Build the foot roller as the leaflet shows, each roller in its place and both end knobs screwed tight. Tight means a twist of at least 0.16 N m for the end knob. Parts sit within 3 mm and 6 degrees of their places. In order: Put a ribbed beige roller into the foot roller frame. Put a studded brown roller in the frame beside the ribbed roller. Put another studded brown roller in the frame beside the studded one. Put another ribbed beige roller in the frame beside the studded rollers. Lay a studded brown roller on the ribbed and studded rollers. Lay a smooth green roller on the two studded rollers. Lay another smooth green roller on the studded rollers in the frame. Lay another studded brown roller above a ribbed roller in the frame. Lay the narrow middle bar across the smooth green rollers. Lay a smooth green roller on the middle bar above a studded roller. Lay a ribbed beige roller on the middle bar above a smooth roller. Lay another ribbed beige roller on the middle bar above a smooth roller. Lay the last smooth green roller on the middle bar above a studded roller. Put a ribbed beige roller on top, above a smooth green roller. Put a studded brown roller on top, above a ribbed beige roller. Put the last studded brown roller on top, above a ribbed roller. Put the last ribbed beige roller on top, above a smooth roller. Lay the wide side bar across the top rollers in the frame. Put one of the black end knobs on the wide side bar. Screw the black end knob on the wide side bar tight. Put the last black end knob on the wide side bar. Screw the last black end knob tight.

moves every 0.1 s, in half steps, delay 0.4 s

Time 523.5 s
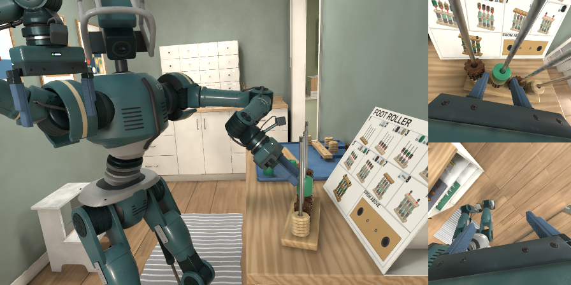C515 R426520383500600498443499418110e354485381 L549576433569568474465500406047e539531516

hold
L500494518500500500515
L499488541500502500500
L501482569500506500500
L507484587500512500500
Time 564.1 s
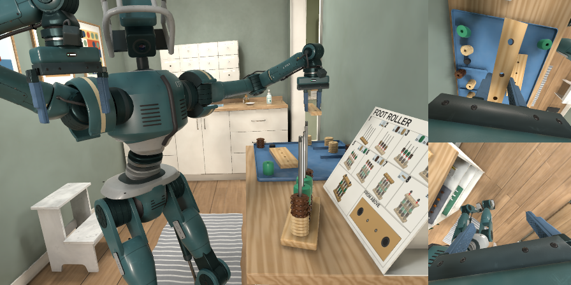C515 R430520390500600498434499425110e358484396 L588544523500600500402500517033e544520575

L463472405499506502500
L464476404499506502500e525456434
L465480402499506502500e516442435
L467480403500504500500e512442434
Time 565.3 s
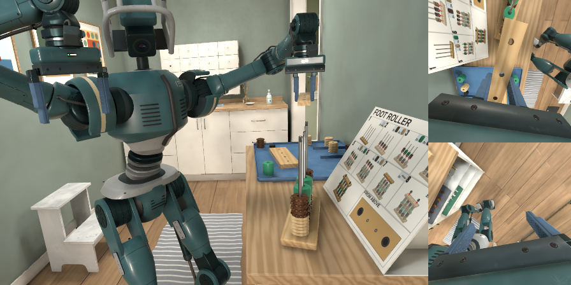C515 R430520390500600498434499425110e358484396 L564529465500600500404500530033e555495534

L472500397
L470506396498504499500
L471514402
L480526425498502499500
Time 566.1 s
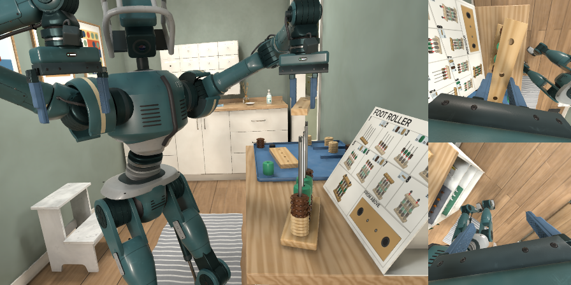C515 R430520390500600498434499425110e358484397 L551530423499600500406500535033e545493495

L499514502
hold
hold
hold
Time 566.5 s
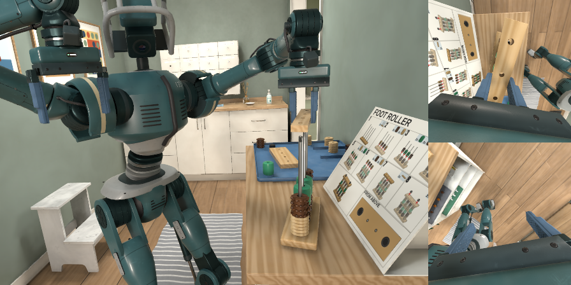C515 R430520390500600498434499425110e358484396 L550537419500600499406500535033e546496493

L502500501
L502502504
hold
L499502502
L498502499
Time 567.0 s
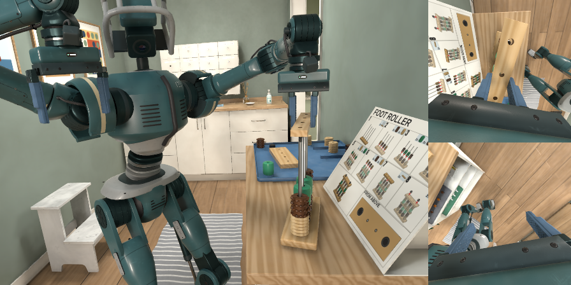C515 R430520390500600498434499425110e358484396 L550538419500600499406500535033e546496493

hold
hold
hold
L500500500
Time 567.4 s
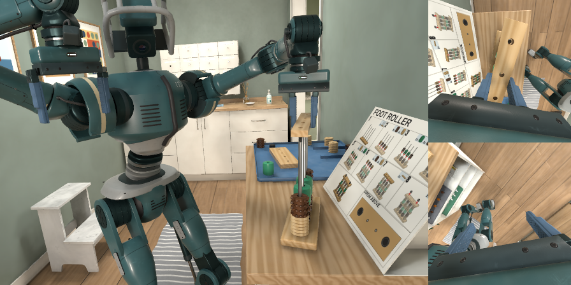C515 R430520390500600498434499425110e358484396 L550539419500600499406500535033e547497494

L500502500
L500504500
L500504500
L500504500
L499506502
L499506502
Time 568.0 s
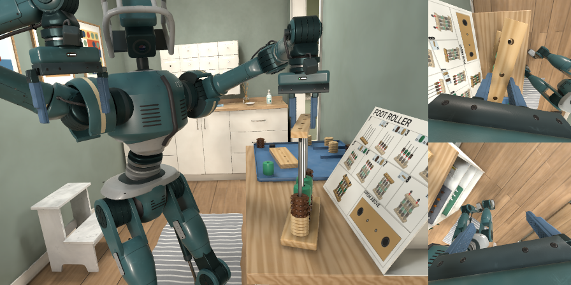C515 R430520390500600498434499425110e358484396 L550539419500600499406500535033e547497494

L500506500
L501506498
L501508498
L500510500
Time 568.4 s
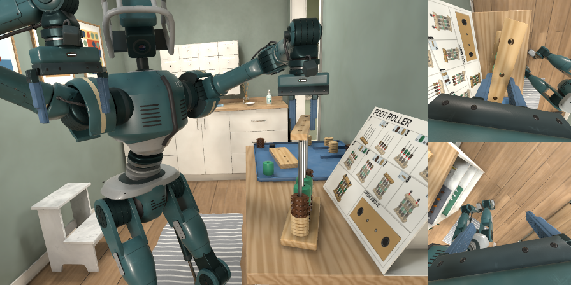C515 R430520390500600498434499425110e358484396 L550540419500600499406500535033e547497494

L500510500
L500510500
L500508500
L500508500
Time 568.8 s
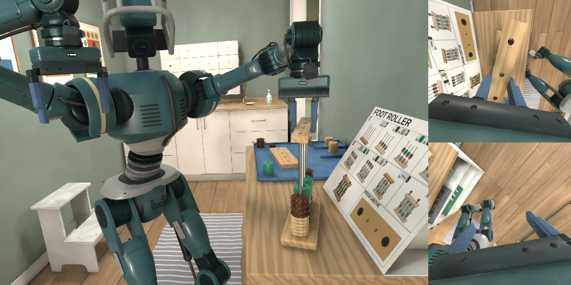C515 R430520390500600498434499425110e358484396 L550542419500600499406500535033e547498494

L500508500
L500510500
L500512500
L499510502
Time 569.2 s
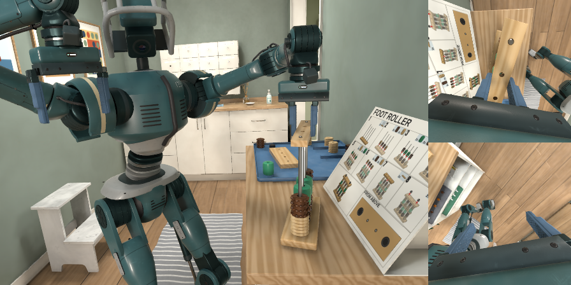C515 R430520390500600498434499425110e358484396 L550544419500600499406500535033e548499494

hold
hold
L500500500
hold
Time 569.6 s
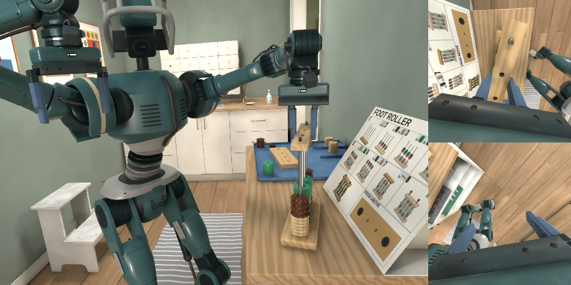C515 R430520390500600498434499425110e358484396 L550546419500600499406500535033e548500494

L500502500
L500506500
L500512500
L500512500
L500512500
L500510500
L500510500
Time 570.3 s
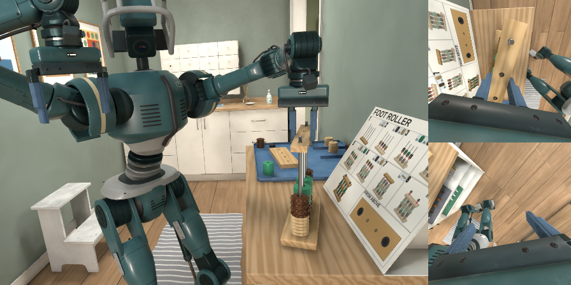C515 R430520390500600498434499425110e358484396 L550547419500600499406500535033e549501495

L500510500
L500510500
L500510500
L500512500
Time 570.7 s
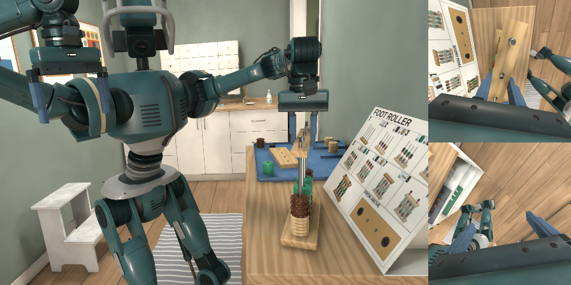C515 R430520390500600498434499425110e358484396 L550550419500600499406500535033e549502495

L498512499e500498500
L498512499
L498510499
L500512500
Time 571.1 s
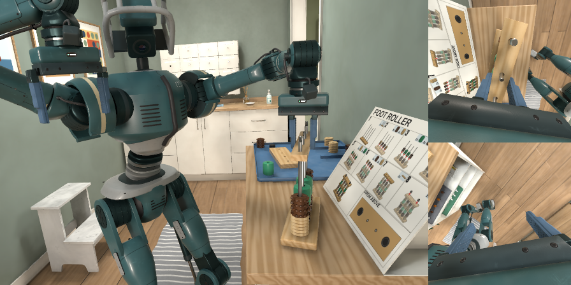C515 R430520390500600498434499425110e358484396 L550552419500600499406500535033e549503495

L500512500
L500512500
L500512500
L500512500
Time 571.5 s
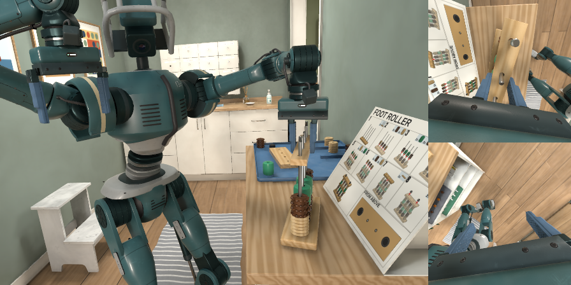C515 R430520390500600498434499425110e358484396 L550555419500600499406500535033e549503495

L500512500
L500512500
L500512500
L498512499
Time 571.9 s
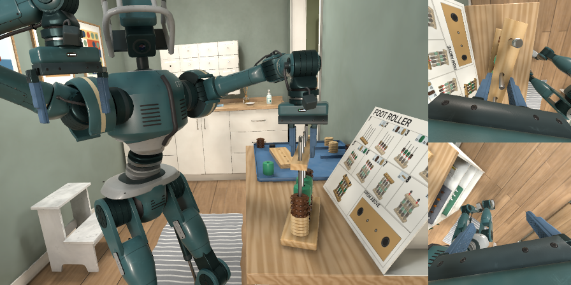C515 R430520390500600498434499425110e358484396 L550557419500600499406500535033e550504495

L498512499
L498512499
L500512500
L500512500
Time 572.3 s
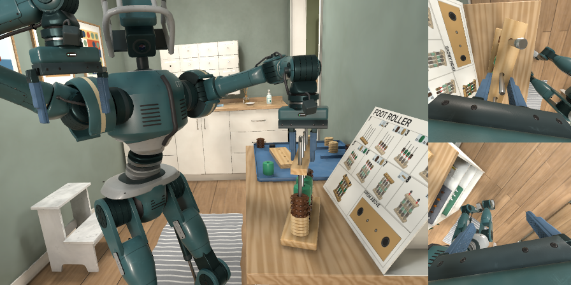C515 R430520390500600498434499425110e358484396 L550560419500600500406500535033e550506495

L500510500
L500506500
hold
hold
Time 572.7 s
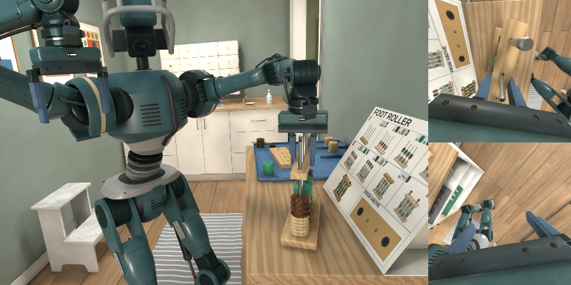C515 R430520390500600498434499425110e358484396 L550562419500600499406500535033e550506495

hold
L500500500500500500529
hold
hold
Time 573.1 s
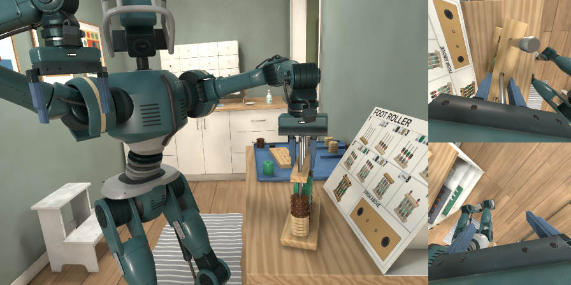C515 R430520390500600498434499425110e358484396 L550564419500600499406500535033e551507495

hold
hold
hold
L500496500
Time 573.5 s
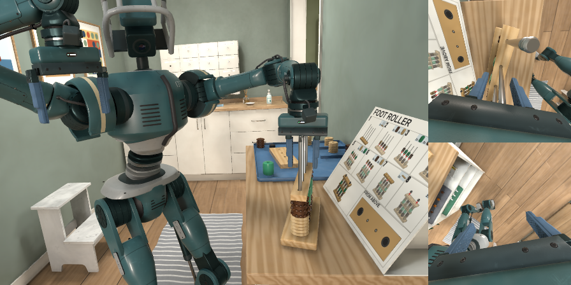C515 R430520390500600498434499425110e358484396 L550564419500600499406500535056e551507495

L502486501
L502474501
L502464501
L500458500
L498456499
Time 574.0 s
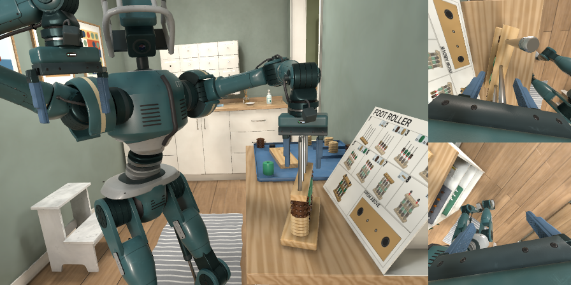C515 R430520390500600498434499425110e358484396 L550563419500600500406500535062e551507495

L498468499
L498484499
hold
L500500500
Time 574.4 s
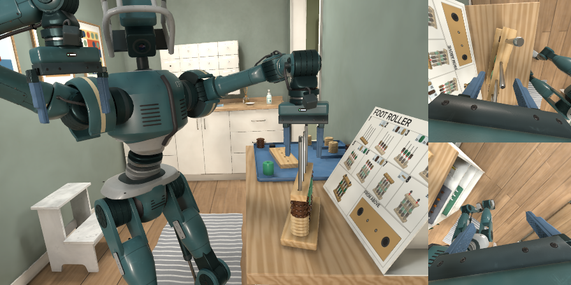C515 R430520390500600498434499425110e358484396 L550555419500600499406500535062e550503495

hold
L503494508
L510486525
L518476547
L527468570
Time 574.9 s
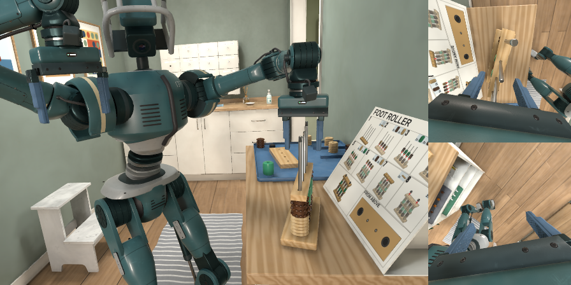C515 R430520390500600498434499425110e358484396 L550552419500600499406500535062e549502495

L531468587499498502500
L532476595
L529484596496500502500e516496598
L529490596495500503500
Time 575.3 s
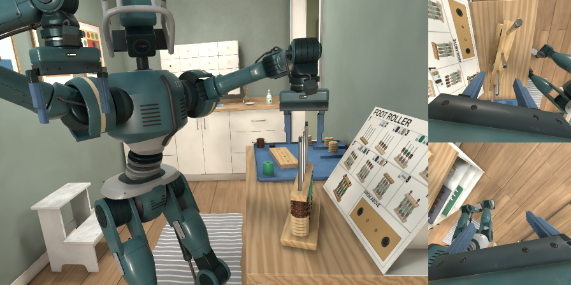C515 R430520390500600498434499425110e358484396 L554548428500600499406500535062e552500504

L523496596492498503500
L515504597490496505500
L508512596488496505500
L503522592482496506500
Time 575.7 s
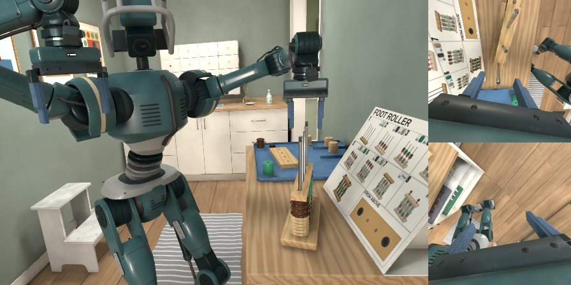C515 R430520390500600499434499425110e358484396 L560544448499600496406500534062e556500525

L497530590478496507500
L489534587474496509500
L481540587472496511500
L477546583470494511500
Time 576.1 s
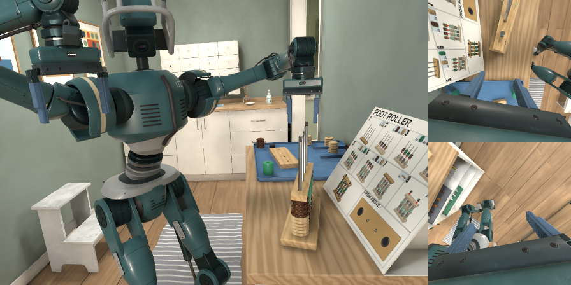C515 R430520390500600499434499425110e358484396 L562546468496599486405500532062e555507549

L476550577468494510500
L477552573468496510500
L476552569468496510500
L470550566468496510500e388542576
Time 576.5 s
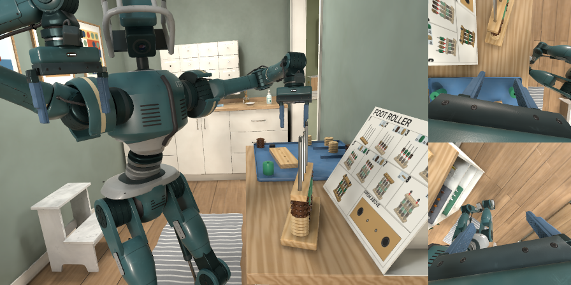C515 R430520390500600499434499425110e358484396 L559555486490593466404500529062e544519576

L463550565468496510500e383546563
L454550563469498508500e382542549
L456554549476500506500e402530532
L465558528483500504500e436520516
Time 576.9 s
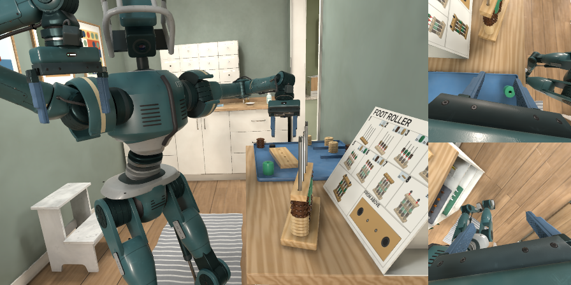C515 R430520390500600498434499425110e358484396 L554565501485582445403500525062e522528595

L478556507489500504500e469510505
L486548498e492506501
L492530494
L497516497
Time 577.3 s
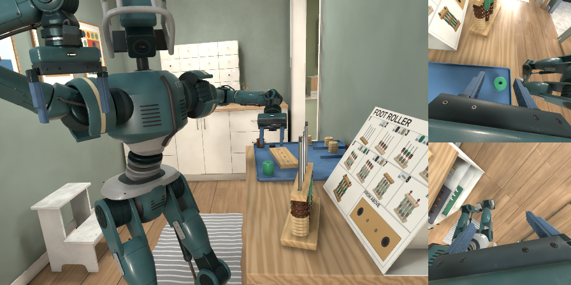C515 R430520390500600498434499425110e358484396 L546576511483570430403500525062e502535603

hold
L500500500500500500500
hold
L498504499500500500503
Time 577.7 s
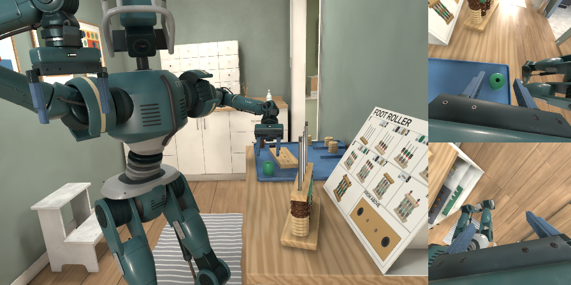C515 R430520390500600498434499425110e358484396 L544584511482568429403500525062e501535603

L498514499
L498524496
L500532494500500500495
L499536492
L498536490
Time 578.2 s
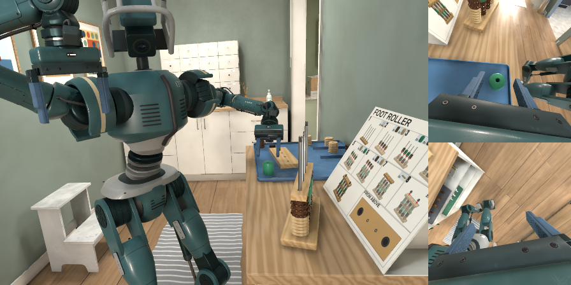C515 R430520390500600498434499425110e358484396 L543585510482568429403500525065e501535603

L498532490
L498526493
L500520497
L500512497
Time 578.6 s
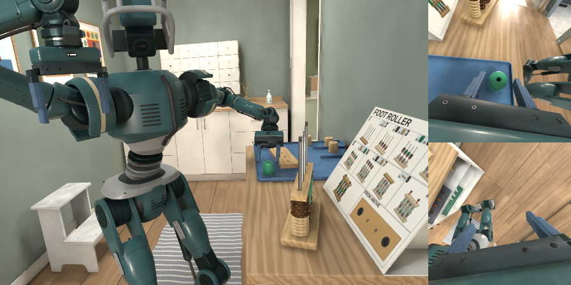C515 R430520390500600498434499425110e358484396 L543591509482568429403500525060e503535602

L500506497
hold
hold
L502500501500500500460
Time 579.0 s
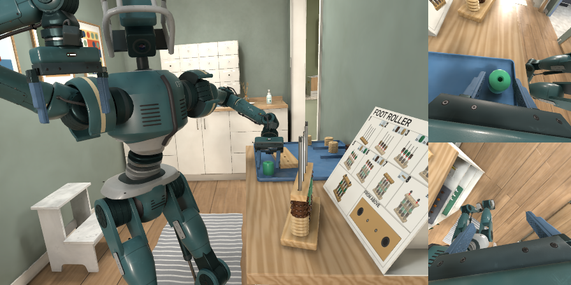C515 R430520390500600498434499425110e358484396 L543596508482568429403500525060e506535601

L499500502500500500460
L500500500500500500460
L500500500500500500460
L500500500500500500490
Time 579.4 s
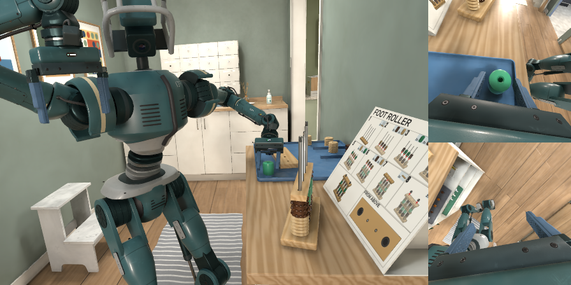C515 R430520390500600498434499425110e358484396 L543597507482568429403500525060e507535601

L500500500500500500490
L500500500500500500490
hold
hold
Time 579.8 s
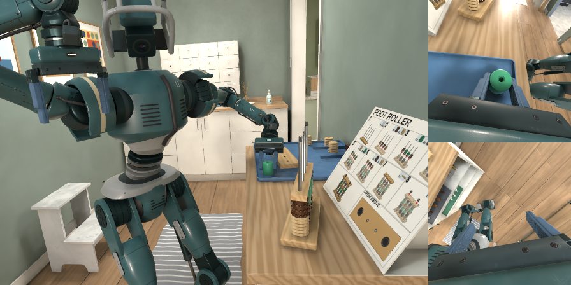C515 R430520390500600498434499425110e358484396 L543597508482568429403500525041e507535601

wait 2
L501486498
L501468496
L502448494500498500500
L506432492500496500500
L516420485500494500500
L519416474500492500500e511500496
L523414467499488502500e521502494
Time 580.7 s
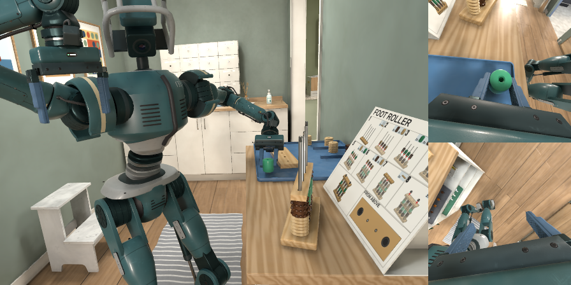C515 R430520390500600498434499425110e358484396 L543591507482568429403500524041e506534602

L527412462497484500500e529496491
L529416457500482500500e540490487
L532416451500478500500e548486481
L533422446498476499500e554482477
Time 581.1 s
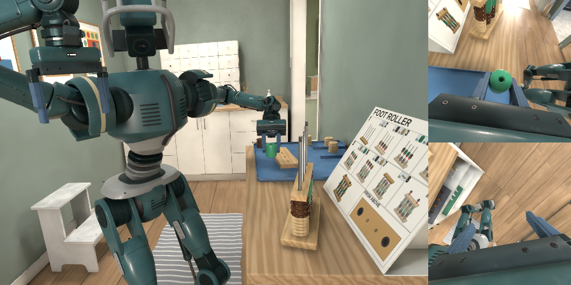C515 R430520390500600498434499425110e358484396 L547573502487568428402500518041e508533601

L533426446498472499500e555480476
L532430441500470500500
L532430438499466502500
L529438438497464500500
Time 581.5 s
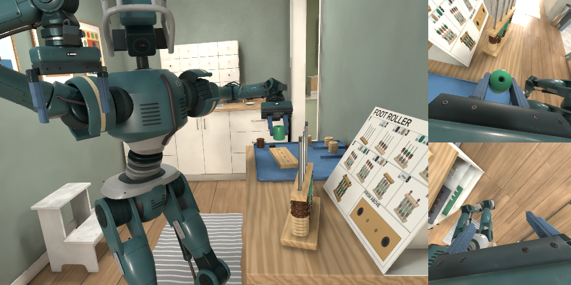C515 R430520390500600498434499425110e358484396 L553556492498568427400500503041e517530597

L524446441498462499500
L518456445500464500500
L513462448500464500500
L510468451500462500500e552460439
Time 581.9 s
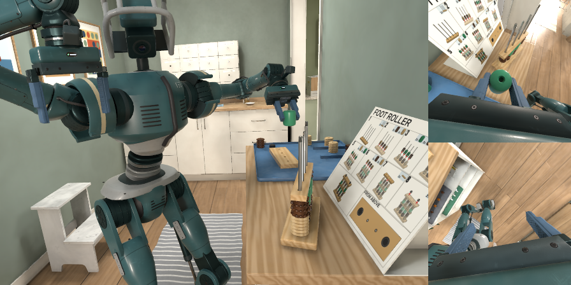C515 R430520390500600498434499425110e358484397 L560542480515568428402500479041e531525589

L507472451500462500500e549456434
L508480454500464500500
L506484456500464500500
L505486454497464500500
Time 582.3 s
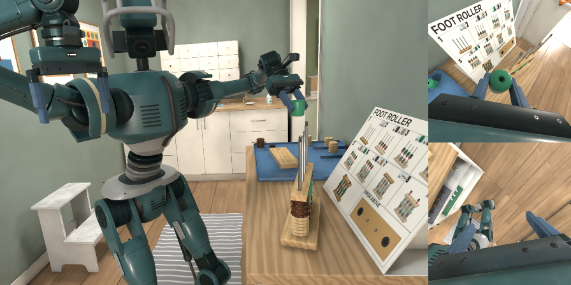C515 R430520390500600498434499425110e358484397 L563534470531568434409500458041e540520580

L502490454500464500500
L499494457500464500500
L497496461500462500500
L494502461500462500500
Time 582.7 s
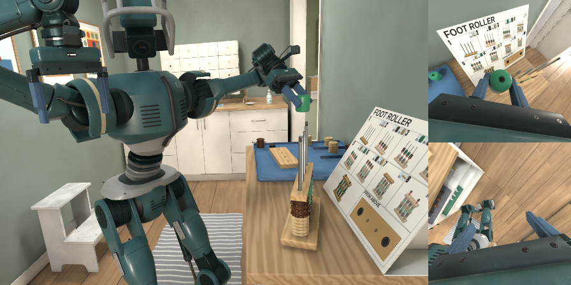C515 R430520390500600498434499425110e358485397 L564530461547568444424500436041e550511565

L491506458500464500500
L491508461498470499500
L493510468498478499500
L495510478500484500500
